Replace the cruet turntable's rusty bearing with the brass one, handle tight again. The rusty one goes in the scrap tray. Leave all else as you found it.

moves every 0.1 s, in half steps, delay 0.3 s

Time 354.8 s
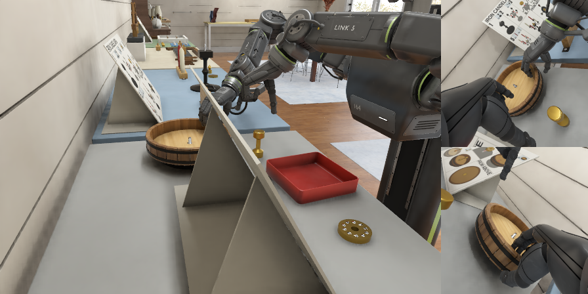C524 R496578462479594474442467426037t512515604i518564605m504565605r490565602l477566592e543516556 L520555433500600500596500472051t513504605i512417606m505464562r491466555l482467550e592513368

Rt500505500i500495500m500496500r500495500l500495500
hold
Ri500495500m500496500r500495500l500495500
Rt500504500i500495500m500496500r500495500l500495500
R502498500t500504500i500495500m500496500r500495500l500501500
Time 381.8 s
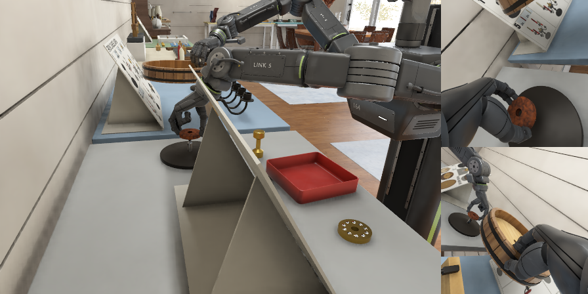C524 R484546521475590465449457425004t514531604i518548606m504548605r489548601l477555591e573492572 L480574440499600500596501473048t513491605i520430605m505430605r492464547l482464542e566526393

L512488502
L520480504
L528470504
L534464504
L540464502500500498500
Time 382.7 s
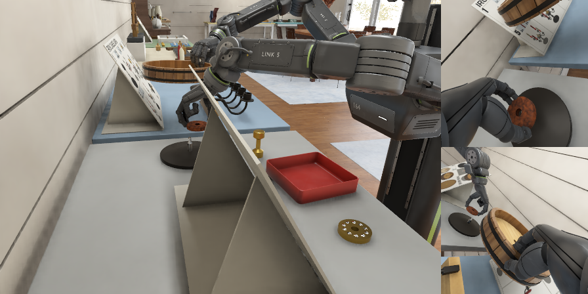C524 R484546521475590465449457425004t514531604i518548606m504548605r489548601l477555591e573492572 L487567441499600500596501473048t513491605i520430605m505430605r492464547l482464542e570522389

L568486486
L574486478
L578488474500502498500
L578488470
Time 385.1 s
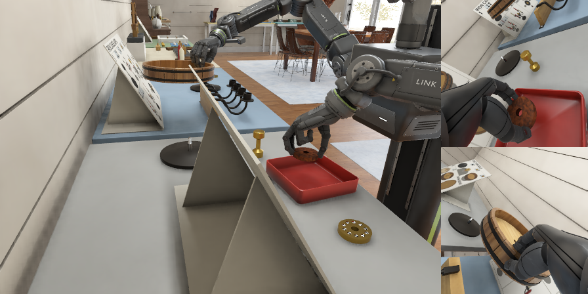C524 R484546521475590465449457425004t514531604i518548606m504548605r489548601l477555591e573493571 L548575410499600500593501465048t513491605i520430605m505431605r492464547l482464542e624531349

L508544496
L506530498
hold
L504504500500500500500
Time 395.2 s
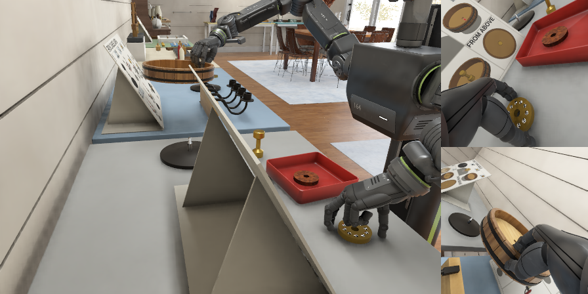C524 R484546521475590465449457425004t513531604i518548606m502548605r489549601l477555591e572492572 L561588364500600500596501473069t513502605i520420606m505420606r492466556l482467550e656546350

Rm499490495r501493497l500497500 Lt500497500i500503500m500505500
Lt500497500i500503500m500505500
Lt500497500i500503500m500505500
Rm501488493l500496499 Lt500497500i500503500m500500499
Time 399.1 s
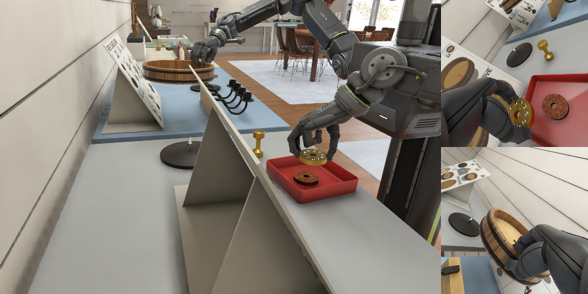C524 R484546521475590465449457425004t513531603i518548606m502548605r490549601l477556591e572492572 L544566401500600500595500469048t513491605i520432605m506430605r491465547l482465543e626530348

Rm502488494l500498500 L450482574
L446484572
L442486568
Ri496464474m499489495l499497499 L442490562
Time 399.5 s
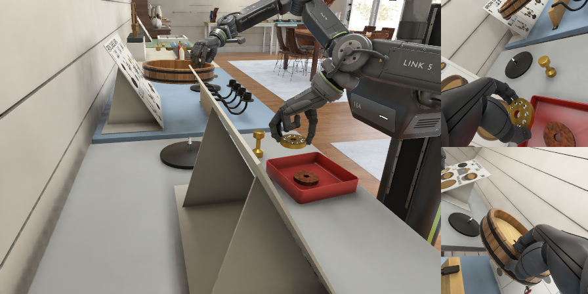C524 R484546521475590465449457425004t513531603i518548606m503548605r490549601l477556591e572492572 L537564412501600500595500469048t513491605i520432605m506430605r491465547l482465543e612523353

L444496556
L442498550
Rm501488493 L438500548e432486546
L434500546500498502500i499511499m499512497r500499500
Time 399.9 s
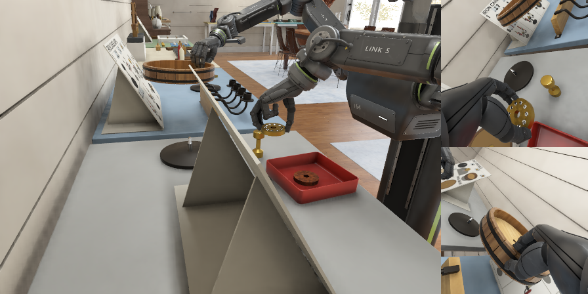C524 R484546521475590465449457425004t513531603i518548606m503547605r490549601l477556591e573492572 L526562424501600500595499469048t513491605i520432605m506430605r491465547l482465543e599519360

L430502544
L428502540
L428504536500498502500
L428504532500496502500
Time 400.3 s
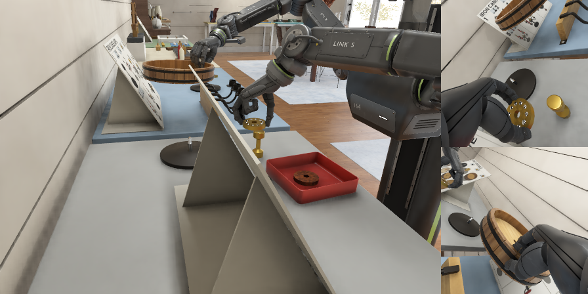C524 R484546521475590465449457425004t513531603i518548606m502547605r490549601l477556591e572492572 L517562431501600500595499470048t513491605i520432605m505430605r492464547l482465543e588517368

L428504526
L430506520
L432506512500498502500e458512548
L438508508
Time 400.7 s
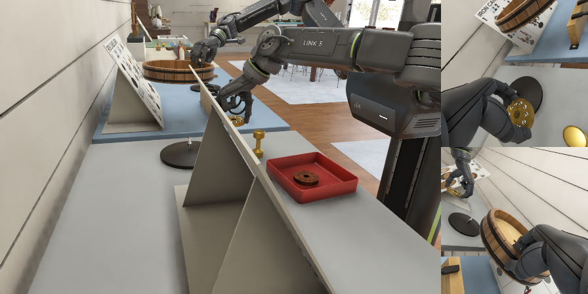C524 R484546521475590465449457425004t513531603i518548606m502547605r490549601l477556591e572492572 L505563438501600500596499471048t513491605i520432605m505431605r492464547l482465543e578518377

L444510504
L450514500
L456520498
L460524496
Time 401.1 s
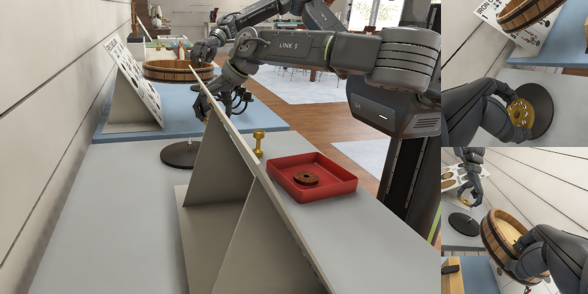C524 R484546521475590465449457425004t513531603i518548606m502547605r490549601l477556591e572492572 L493564441501600500596499472047t513491605i520432605m504431605r492464547l482465543e572520385

L464528494
L466528494
L470528496
L478522496
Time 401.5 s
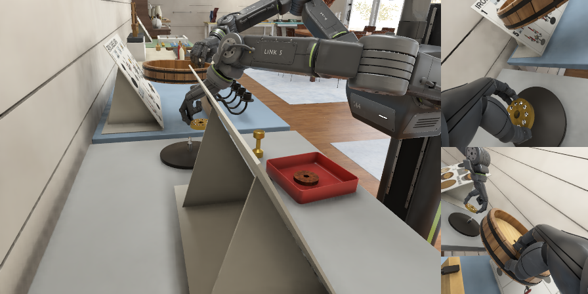C524 R484546521475590465449457425004t513531603i518548606m502547605r490549601l477556591e572492572 L486568441501600500596499472047t513491605i520432605m504431605r492464547l482465543e568524390

Rm502487492 L488512498
hold
hold
Rm500489494
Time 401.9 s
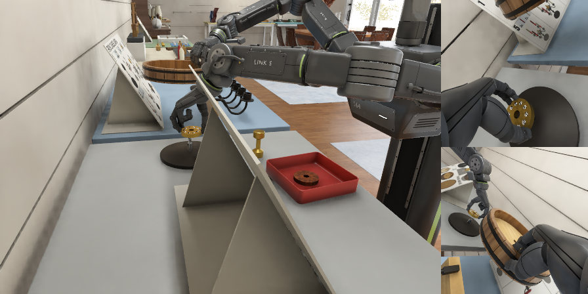C524 R484546521475590465449457425004t513531603i518548606m502547605r490549601l477556591e573492572 L480573441501600500596499472047t513491605i520432605m504431605r492464547l482465543e566527393

hold
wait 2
Rm501488493r500494498
L506496498
hold
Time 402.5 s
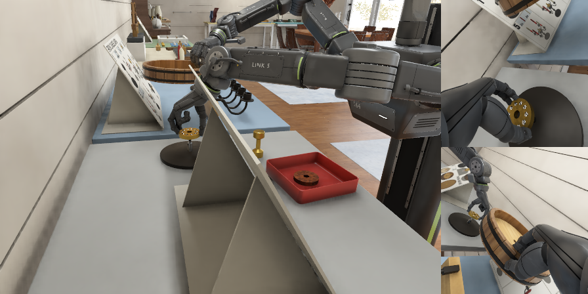C524 R484546521475590465449457425004t513531603i518548606m505547605r489549602l477556591e572492572 L480573441500600500596500472047t513491605i520432605m504431605r492464547l482465543e566527393

Rm500489494r501493497
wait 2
Lt500476496i498511499m501512497
Rm498490495l500497500 L502500502
L502502504
Rt506545465m499489494 L502504504
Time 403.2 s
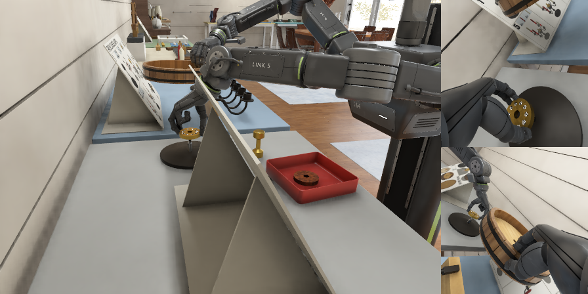C524 R484546521475590465449457425004t513531603i518548606m506547605r489548602l477556591e572492572 L480573441500600500596500472047t513491605i520432605m504431605r492464547l482465543e566527393

Rm501488493 L502504504
L502508502
L502510500
Rm498491495l500497499 L504512500
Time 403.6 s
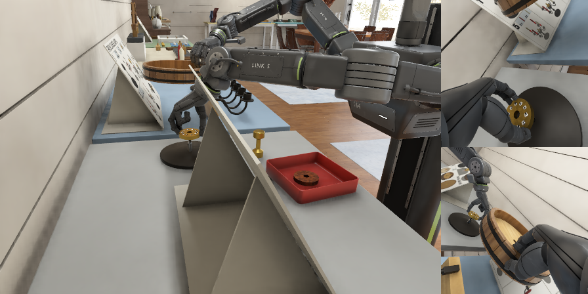C524 R484546521475590465449457425004t513531604i518548606m505547605r489548602l477555592e572492572 L480574441500600500596500472047t512491605i520432605m505430605r492464547l482465543e565528393

L504510500
L504510500
Rm499489494
hold
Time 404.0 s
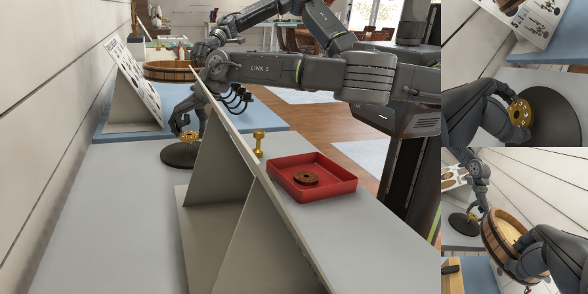C524 R484546521475590465449457425004t514531604i518548606m506548605r489548602l477555591e572492572 L480576442500600500596500472047t512491605i520432605m505430605r492464547l482465543e565529393

Lt502476496
hold
hold
L504500500e498496506
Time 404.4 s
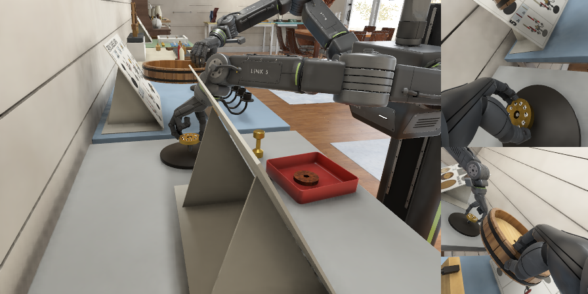C524 R484546521475590465449457425004t514531604i518548606m505547605r489548602l477555591e573492572 L480577442500600500596500472047t512491605i520432605m505430605r492464547l482465543e565529393

L502502500
L502504500
L502504498
Rm499489493r501493497l501498500 L504506498
L506508496
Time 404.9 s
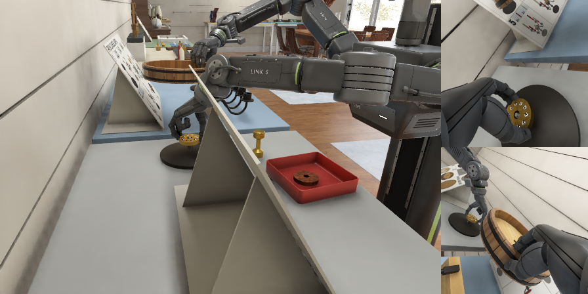C524 R484546521475590465449457425004t514531604i518548606m505547605r489548602l477555591e573492572 L480578442500600500596500472047t512491605i520432605m505430605r492464547l482465543e565529394

L506508498
L504510498
Rm501488493l500498500 L504508500
L504508498
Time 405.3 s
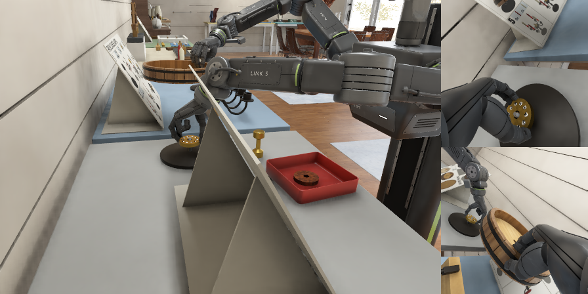C524 R484546521475590465449457425004t513531604i518548606m503547605r490548602l478555591e573492572 L480580442500600500596500472047t512491605i520432605m505430605r492464547l482465543e565530394

L504506498
L504508498
Rm502487493l500498499 L502508500t503476496
L502508498
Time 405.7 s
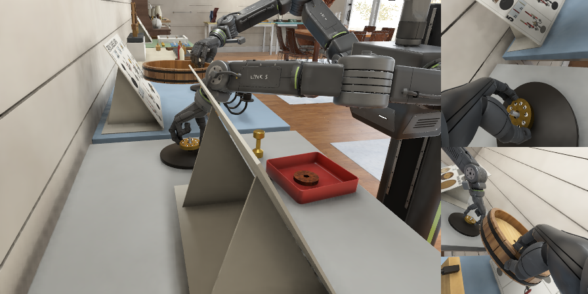C524 R484546521475590465449457425004t513531604i518548606m502547605r490548602l477555592e573492572 L480581442500600500596500472047t512491605i520432605m505430605r492464547l482465543e565530393

Rm503486492l499498500 L502508498
L504508498
Rm502487493 L504508498
Rt505546464m497492496l500497499 L504506498
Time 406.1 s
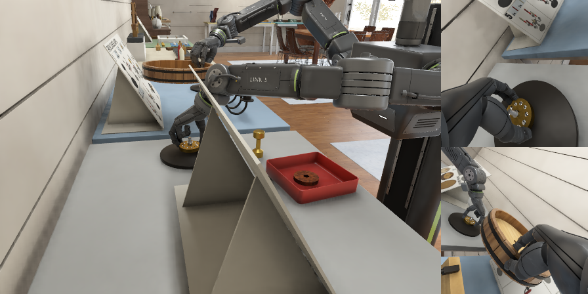C524 R484546521475590465449457425004t514531604i518548606m505547605r490548602l477555592e573492572 L480584442500600500596500472047t513491605i520432605m505431605r492464547l482465543e565531394

L504504498
Rm498490494
L502498498
hold
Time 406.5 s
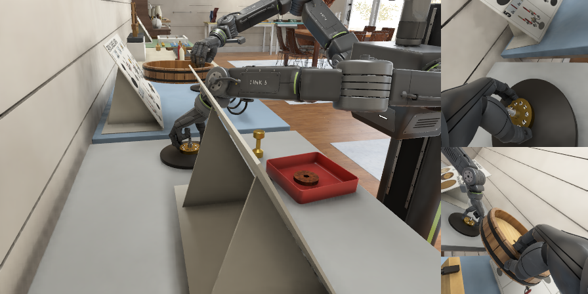C524 R484546521475590465449457425004t514531604i518548606m505548605r490548602l477555591e573492572 L480584441500600500596500472047t513491605i520432605m505431605r492464547l482465543e565532393

Rm500489494l500498500
Lt500476496
hold
hold
Lt500478497i499510499m500511498
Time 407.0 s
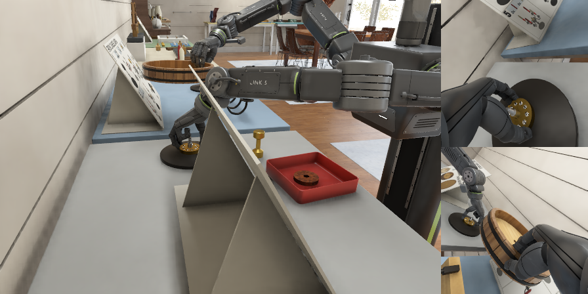C524 R484546521475590465449457425004t513531604i518548606m505548605r490548602l477555592e572492572 L480584441500600500596500472049t513493605i520431606m505430605r492464547l482465543e565532393

Lt500490499i499505500m500505499
Lt500501500i500499500m500499500
Lt500501500i500499500
Lt500501500i500498500m500498500
Lt500501500i500498500m500498500
Lt500503500i500496500m500496500
Lt499509500i500491500m500491501r500500501l500502502
Li500491500r500502505l500501502
Lr500501504l500502505
Lt500501500m500498500
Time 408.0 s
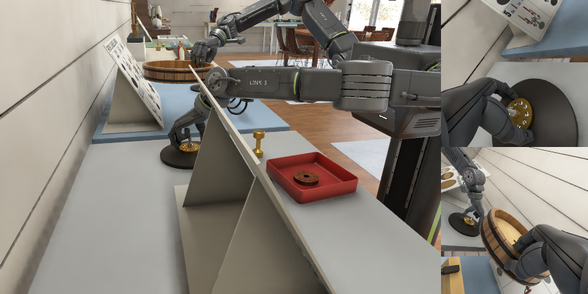C524 R484546521475590465449457425004t513531604i518548606m505548605r490548602l477555592e573492572 L480584441500600500596500472060t513498605i520425606m505424605r492464548l482465543e565532393

Lr500502503l500500502
Lr500502503l501500501
Ll501500501
Rr501492496l501497499 Lr500500501
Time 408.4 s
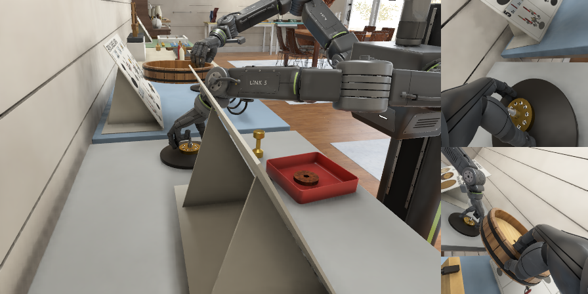C524 R484546521475590465449457425004t513531604i518548606m505548605r490548602l477555592e572492572 L480584441500600500596500472071t513503605i520419606m505419606r492466552l482467548e565532393

Lr500499501l500500502
hold
L504494500l500500501
L504482498
L504470498
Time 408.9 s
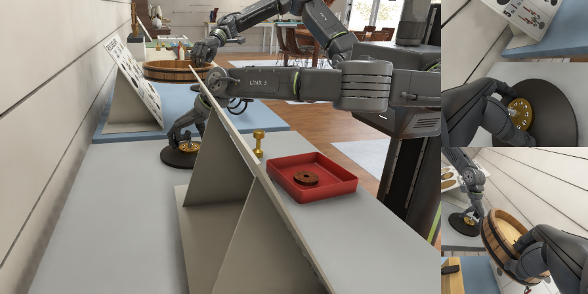C524 R484546521475590465449457425004t514531604i518548606m505548605r490548602l478555591e573492572 L480584441500600500596500472071t513503605i520419606m505419606r492466555l482467550e565532393

L504458498
L504452500
L508448500
L514444500
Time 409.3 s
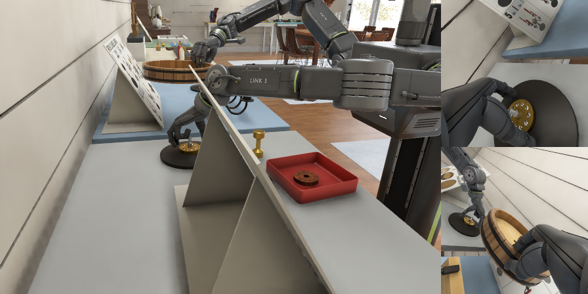C524 R484546521475590465449457425004t514531604i518548606m505548605r490548602l478555591e573492572 L480581441500600500596500472071t513503605i520419606m505419606r492466555l482467550e565531393

L526442498500498502500
L542442496
L562444494e532458460
L576450492502498500500
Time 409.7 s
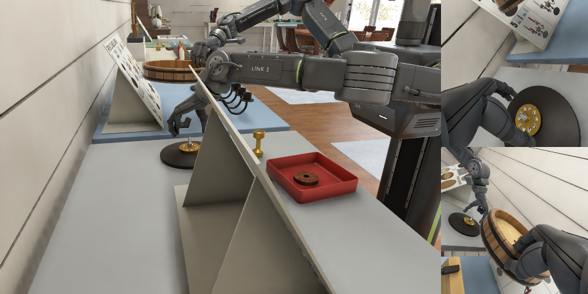C524 R484546521475590465449457425004t514531604i518548606m505548605r490548602l478555591e572492572 L481572441500600500596500472071t513503605i520419606m505419606r492466555l482467550e566527392

L582458492502496500500
L580464492
L578470492500496498500
L576474492500496498500
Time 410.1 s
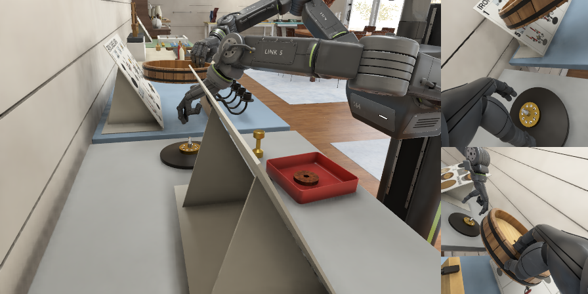C524 R484546521475590465449457425004t514531604i518548606m505548605r490548602l478555591e572492572 L490565441499600500596501473071t513503605i520419606m505419606r492466555l482467550e572520385

L576478492500496498500e538476468
L576480492500496498500
L574484492500494498500
L572486492
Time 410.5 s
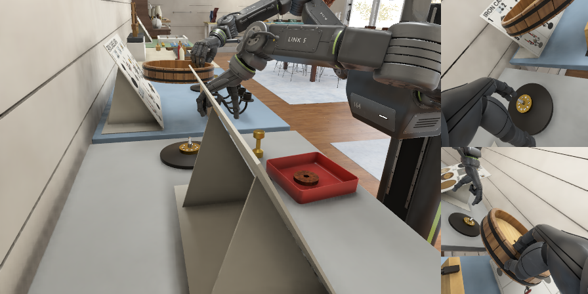C524 R484546521475590465449457425004t514531604i518548606m505548605r490548602l478555591e572492572 L504560439499600501597502476071t513503605i520419606m505419606r492466555l482467550e579516378

L566490490500494498500
Ri496464475l500499500 L562494492
L554498494500496498500
L544500496
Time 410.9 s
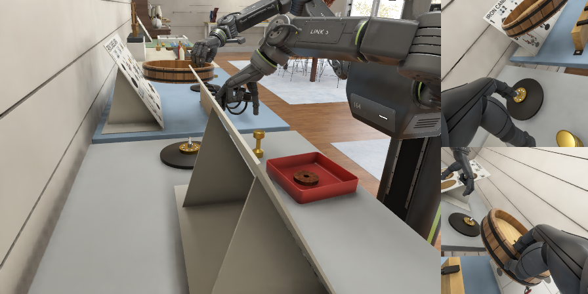C524 R484546521475590465449457425004t514531604i518548606m505548605r490548602l478555591e572492572 L515557438499600500598501479071t513503605i520419606m505419606r492466555l482467550e585513372

L530500496500498500500
hold
hold
hold
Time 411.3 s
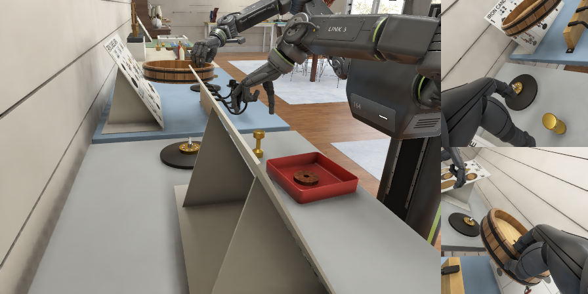C524 R484546521475590465449457425004t513531604i518548606m505548605r490548602l478556591e572492572 L522557437499600501598501481071t513503605i520419606m505419606r492466555l482467550e589513369

R506496492
R508496484
R510498474
R512498470e494502498
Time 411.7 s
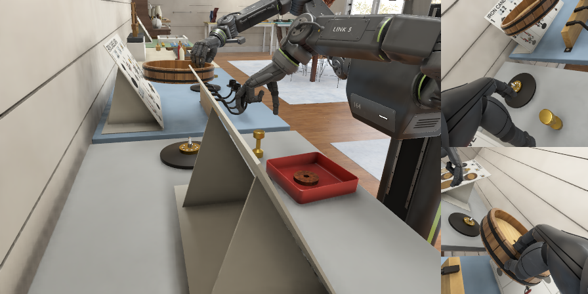C524 R484546521475590465449457425004t514531604i518548606m505548605r490548602l478556591e572492572 L523557437499600500598501481071t513503605i520419606m505419606r492466555l482467550e589513369

R512500464498500502500e492504500
R512500460e490506500
R512502456e490506498
R514504454498500502500e488504494
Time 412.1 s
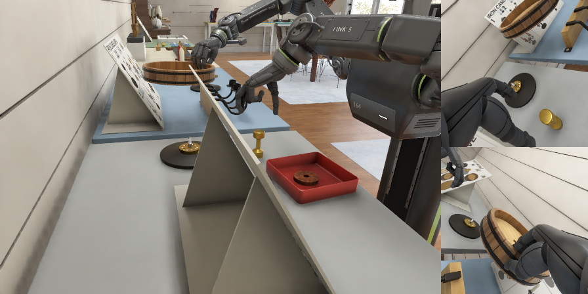C524 R485547516475590465449457425004t514531604i518548606m505548605r490548602l478556591e572491571 L523557437499600500598501481071t513503605i520419606m505419606r492466555l482467550e589513369

R516504450e488504492
R518504450500500502500e488504492
R518506450
R516508450
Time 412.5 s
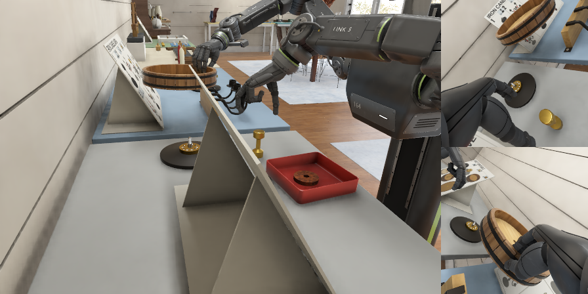C524 R486548509476591465449458425004t513531604i518548606m505548605r490548602l478556591e571491569 L523557437499600500598501481071t513503605i520419606m505419606r492466555l482467550e589513369

R516508448 L502498500
R516508446498500502500
R516508446
R516508448498500500500
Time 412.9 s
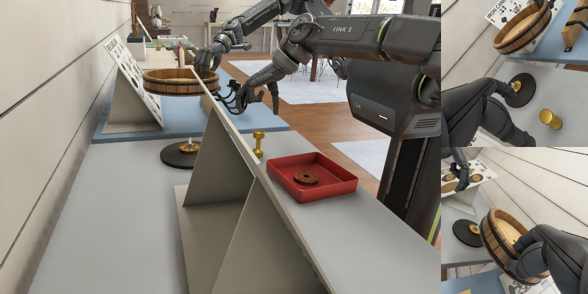C524 R488550500476591466449459425004t513531604i518548606m505548605r490548602l478556591e569491567 L523557437499600500598501481071t513503605i520419606m505419606r492466555l482467550e589513369

R516510446
R518512446
R516514444498500502500
R516518444500500502500
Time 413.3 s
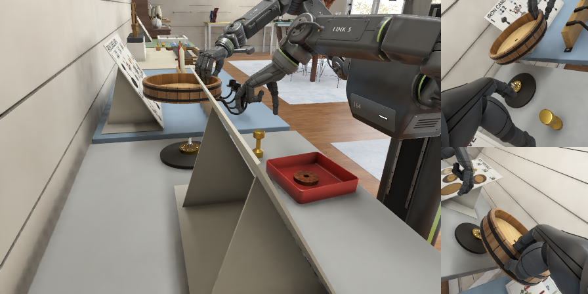C524 R490552491477591467448459425004t513531604i518548606m505548605r490548602l478556591e566491565 L523557437499600500598501481071t513503605i520419606m505419606r492466555l482467550e589513369

R516518444
R516520444
R516518448498500500500
R516518452
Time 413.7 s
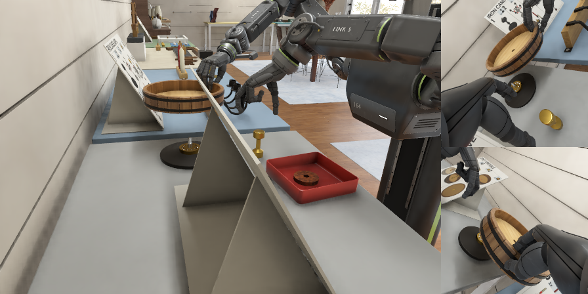C524 R492556482477592468448461424004t513531604i518548606m505548605r490548602l478556591e562493561 L523557437499600500598501481071t513503605i520419606m505419606r492466555l482467550e589513369

R516518454
R514520456
R514520458
R512518462
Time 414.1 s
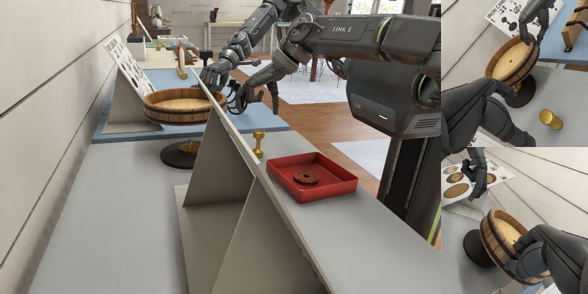C524 R495560473478592468447462424004t513531604i518548606m505548605r490548602l478556591e557496558 L523557437499600500598501481071t513503605i520419606m505419606r492466555l482467550e589513369

R512518464
R512518468
R510518470
R508516474
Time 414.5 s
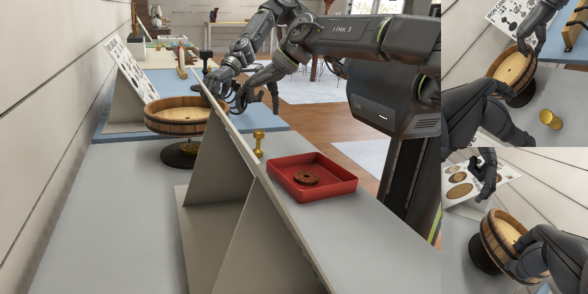C524 R496564467478592468447462424004t513531604i518548606m505548605r490548602l478556591e552500557 L523557437499600500598501481071t513503605i520419606m505419606r492466555l482467550e589513369

R506514476
R506512478t506545465m499488494r501491496l499498500
hold
R504502492
